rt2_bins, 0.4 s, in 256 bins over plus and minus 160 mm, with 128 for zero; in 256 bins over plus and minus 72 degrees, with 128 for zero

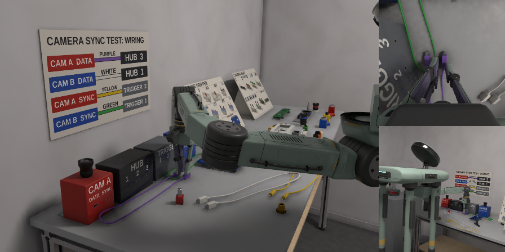R 762 -59 898, 0 0 -100, -99 10 0, 15. Base. Camera 251 922 1330, 43 -87 -25, -89 -45 0

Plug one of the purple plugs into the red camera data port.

0 123 128 124 128 131 128 235 128 128 128
